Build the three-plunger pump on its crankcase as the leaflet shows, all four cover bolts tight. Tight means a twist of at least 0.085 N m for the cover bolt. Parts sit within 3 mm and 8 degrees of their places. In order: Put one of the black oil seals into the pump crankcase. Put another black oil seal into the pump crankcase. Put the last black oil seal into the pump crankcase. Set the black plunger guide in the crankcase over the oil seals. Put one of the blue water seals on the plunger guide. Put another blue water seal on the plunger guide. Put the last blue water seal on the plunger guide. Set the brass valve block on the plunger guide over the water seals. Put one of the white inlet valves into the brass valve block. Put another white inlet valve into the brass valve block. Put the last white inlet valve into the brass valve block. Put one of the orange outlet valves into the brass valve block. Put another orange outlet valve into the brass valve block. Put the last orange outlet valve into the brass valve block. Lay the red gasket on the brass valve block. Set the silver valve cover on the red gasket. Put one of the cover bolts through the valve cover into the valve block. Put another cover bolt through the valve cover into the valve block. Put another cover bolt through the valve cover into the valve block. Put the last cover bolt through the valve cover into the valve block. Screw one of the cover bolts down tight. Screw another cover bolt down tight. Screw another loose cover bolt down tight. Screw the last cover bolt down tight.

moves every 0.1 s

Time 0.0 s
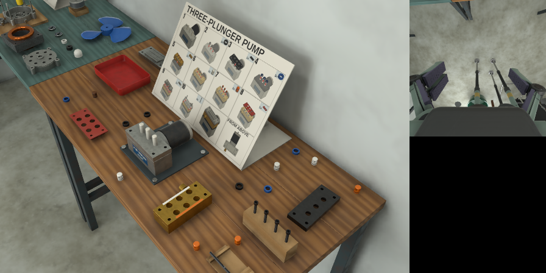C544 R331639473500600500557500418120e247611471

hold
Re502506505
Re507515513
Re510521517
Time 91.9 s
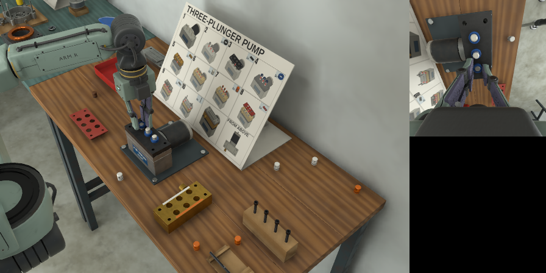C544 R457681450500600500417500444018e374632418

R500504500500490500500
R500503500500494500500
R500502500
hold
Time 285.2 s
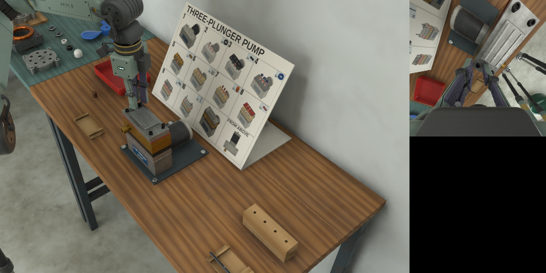C544 R455670458500600500470500405020e371618491

R499500499500490500500
hold
hold
hold
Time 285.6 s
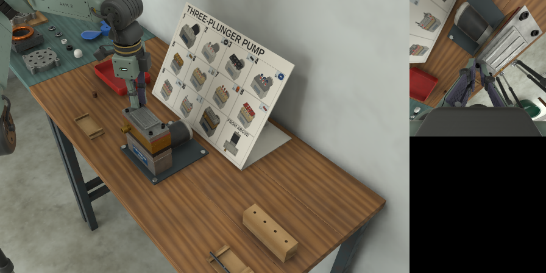C544 R455670458500600500479500402009e371617491

hold
hold
R500500500500501500500
R500500501500508500500
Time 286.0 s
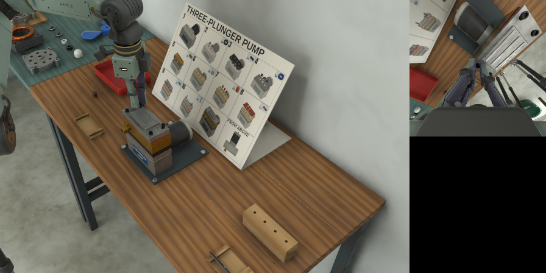C544 R455670458500600500478500402008e371617491

R500500501500515500500
R500500501500516500500
R500500501500513500500
R500500501500509500500
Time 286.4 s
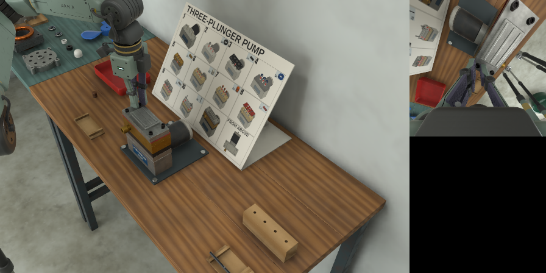C544 R455670458500600500459500409008e372621492

hold
hold
R500500500500508500500
R500500501500515500500e502505502
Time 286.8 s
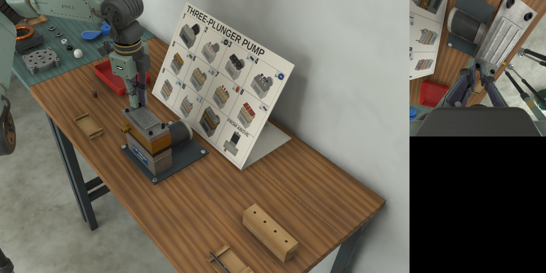C544 R455670458500600500452500412009e372623493

R500500501500516500500
R500500501500514500500
R500500500500508500500
hold
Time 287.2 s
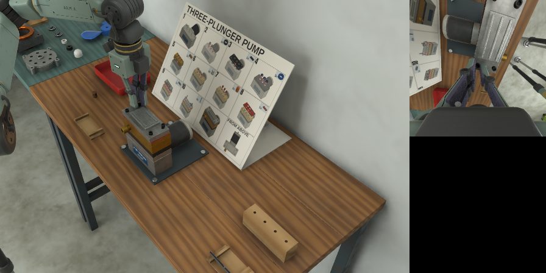C544 R455670458500600499436500423008e373625494

hold
hold
hold
R501500500500508500500
R501500500500515500500
